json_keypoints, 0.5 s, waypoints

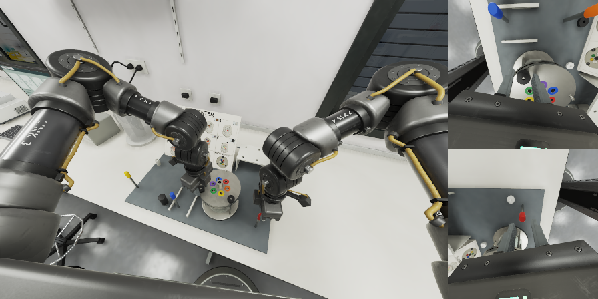R 345 -100 183, 0 0 -100, -100 -3 0, 32. L 413 128 172, 0 0 -100, 89 -46 0, 36. Base. Camera 131 9 687, 69 7 -72, 10 -99 0
{"right": {"points": [344.5, -100.7, 303.4, 370.7, -99.6, 183.5, 319.0, -101.2, 183.4]}, "left": {"points": [412.7, 129.0, 291.7, 437.8, 115.6, 171.9, 388.3, 141.3, 171.6]}, "base": [0.0, 0.0, 0.000]}

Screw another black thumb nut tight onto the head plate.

{"right": {"points": [344.5, -100.9, 303.5, 370.6, -99.8, 183.6, 319.0, -101.4, 183.5]}, "left": {"points": [413.4, 128.9, 292.4, 436.3, 144.3, 172.3, 390.6, 112.2, 172.4]}}
